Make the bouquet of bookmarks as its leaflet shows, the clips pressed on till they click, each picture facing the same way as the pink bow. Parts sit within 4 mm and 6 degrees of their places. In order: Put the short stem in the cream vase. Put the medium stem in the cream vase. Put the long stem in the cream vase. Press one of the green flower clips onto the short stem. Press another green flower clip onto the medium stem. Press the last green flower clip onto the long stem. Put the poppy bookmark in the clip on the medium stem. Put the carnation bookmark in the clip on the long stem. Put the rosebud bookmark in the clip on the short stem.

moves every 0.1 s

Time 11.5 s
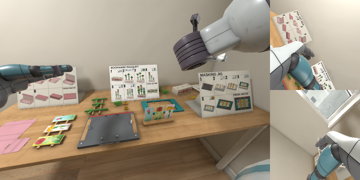C529 R578519374518521596598503480119t521487652i530630654m506630655e622455280 L435526331564502576575479437119t521513652i530370654m506370654e372612225 E467529

hold
R500499500 L500499500
R500495500e495490496 L500495500e497493497
R501490499e491481493 L500490499e496486495
R500486499e490476493 L500485499e496481494
R500482499e491475494 L500483499e497478494
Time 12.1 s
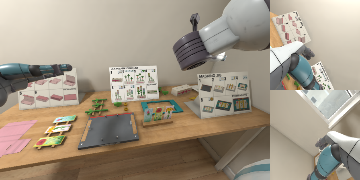C529 R577519374519521596598504480119t521487652i530630654m506630655e619451278 L435525331564502576575479437119t521513652i530370654m506370654e370610224 E467529

R500479500e492472493 L500479500e497474495
R501475500e492471491 L500475500e496472496
R500473499500500500500e493472490 L500472499e496470498
R500474499e494473491 L500474499e497472498
R500477499e495475495 L500478500e498475496
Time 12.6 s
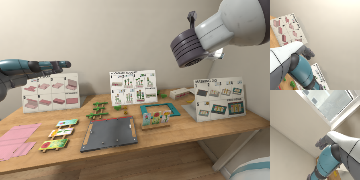C529 R576517377518521596598504480119t521487652i530630654m506630655e614449276 L433523334564502576575479437119t521513652i530370654m506370654e367607226 E467529

R500480500e497477498 L500479500e499477495
R500479501e498477498 L500479500501500500500e499477496
R500478500e498478497 L501478500e499476497
R500478500e499479498 L500478500e499476497
R500479499e500479499 L500479499e500477497
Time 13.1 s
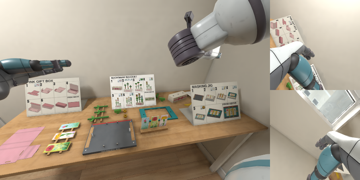C529 R575517379518521596598504480119t521487652i530630654m506630655e611447277 L432523336564501576575480437119t521513652i530370654m506370654e365604225 E467529

R501479500501500501500e501479499 L500478500e500476497
R501479500e501479500 L500478500e500475497
R501477500e501478499 L500477500500500501500e499474496
R500478499e500478500 L500478499e500475495
R500477499e500477499 L500477499e500474495
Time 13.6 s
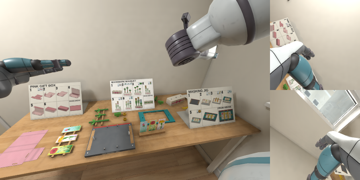C529 R573517381518520596598505480119t521487652i530630654m506630655e609449279 L430523338565502576575481437119t521513652i530370654m506370654e363605226 E467529

R500478499e499477500 L500478500e501475494
R500477500e500476500 L500477500e501474494
R500477500e500476500 L500476499e501473493
R500477500e500476500 L501476499e501473492
R500477499e499475500 L501478499e502474491
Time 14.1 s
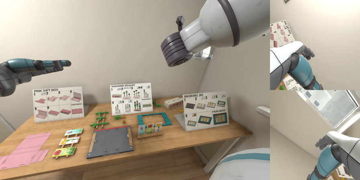C529 R570519385518520596598505480119t521487652i530630654m506630655e607450283 L428524342565502576575481437119t521513652i530370654m506370654e361604227 E467529

R501477499e499475500 L500477499e502473491
R501478499e500475501 L500478499e503473489
R500478499e500475501 L500477500e504472488
R500478500e499475502 L500478500e504472487
R500479500e499476502 L500479500e505473486
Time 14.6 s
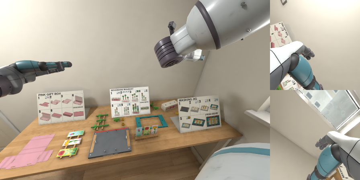C529 R566522392518520596598505480119t521487652i530630654m506630655e601451291 L423527349565502576575481437119t521513652i530370654m506370654e358604229 E467529

R500481500e499477503 L499482500e506474484
R499484501e498479504 L499485500e507475482
R499489502e497483506 L499490501e507479482
R498494502499500500500e498490505 L499495502e506486488
R498499503499500499500e498496504 L498501503499500499500e503494494
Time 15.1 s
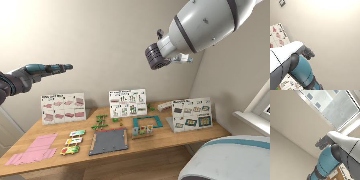C529 R558526403519520596598505480119t521487652i530630654m506630655e593454304 L416532360565502576575481437119t521513652i530370654m506370654e354605232 E467529

R499503503e498500503 L498505503
R499500502
hold
hold
hold
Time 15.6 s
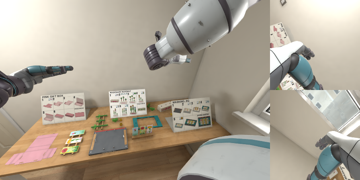C529 R558528404519521596598503480119t521487652i530630654m506630655e592454305 L415534361565502576575479437119t521513652i530370654m506370654e355605231 E467529

B500500498
R500499500499500500500 B502498490
B505496479
B508494466
B510491455
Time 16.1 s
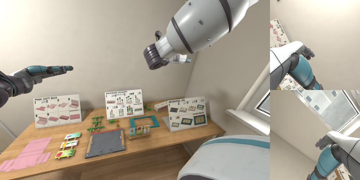C529 R558527404519522596598503480119t521486652i530630654m506630655e593454305 L415534361565501576575479437119t521513652i530370654m506370654e355605232 E467529

B513489445
B514487436
B516486429
B517485424
B517485421
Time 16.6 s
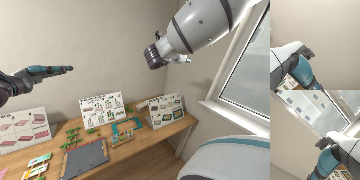C529 R558527404519522596598503480119t521486652i530630654m506630655e593454305 L415534361565502576575479437119t521513652i530370654m506370654e355605231 E467529

B517485420
B517484421
B517485423
B516486427
B515487434
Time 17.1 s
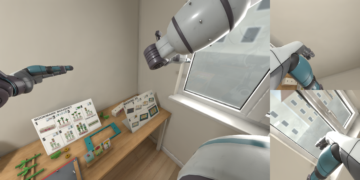C529 R558528404518522596598503480119t521486652i530630654m506630655e592454304 L415534361565502576575479437119t521513652i530370654m506370654e354605231 E467529

B513488442
B511491451
B508493462
B506495474
B503497486
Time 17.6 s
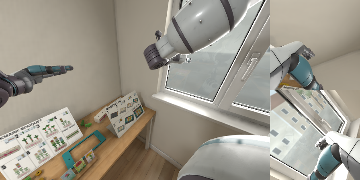C529 R558528404518522596598503480119t521486652i530630654m506630655e592454304 L415534361565502576575479437119t521513652i530370654m506370654e354605231 E467529

hold
hold
hold
hold
hold
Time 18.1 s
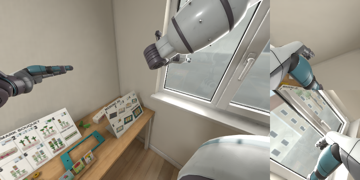C529 R558527404519522596598503480119t521486652i530630654m506630655e593454305 L415534361565502576575480437119t521513652i530370654m506370654e355605231 E467529

hold
E508502
E530507
E563515
E597524
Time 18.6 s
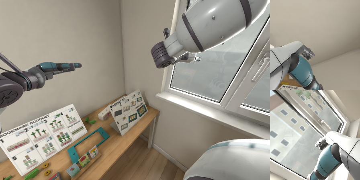C530 R575527397528522593595503470119t521486652i530630654m506630655e599453295 L429533368572502569568480430119t521513652i530370654m506370654e355605245 E472530

E623530
E635533
E632532
E613528
E581520
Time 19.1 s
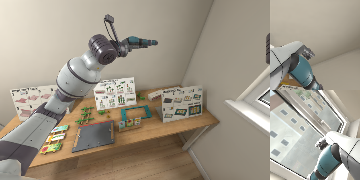C540 R659524316579522557558503418119t521486652i530630654m506630655e616450220 L526530383599502511511480403119t521513652i530370654m506370654e393602330 E510539

hold
hold
hold
hold
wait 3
Lm500501500
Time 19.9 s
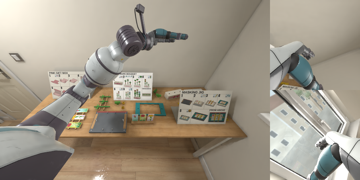C542 R671523290587522544544503410119t521486652i530630654m506630655e613450202 L549530377600502495496480402119t521513652i530370654m506370654e409601346 E519542

Li498500500m500515501
Li495500500m500553484
Li493500499m502569455
Li494500499m503552446
Lm502521461
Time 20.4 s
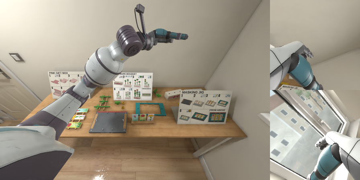C542 R671523290587522544544503410119t521486652i530630654m506630655e613450202 L549530377600502495496480402086t521514652i522371653m508443606e409601346 E519542

Lm501505484
Lm500502492
Lm500501495
hold
hold
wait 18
